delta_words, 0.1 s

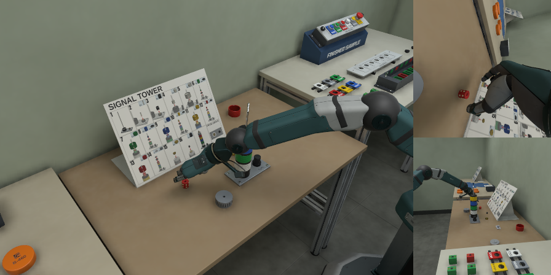R -55 752 782, -25 82 51, -90 0 -44, 47, tips 15 4 124, 15 89 126, 7 44 74. Base. Camera 827, 0 61 80, 100 -1 0

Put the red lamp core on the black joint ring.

R left 1 down 1 away 1 tipaway 0 close 3t500507500i500495500m500500500 B500500500
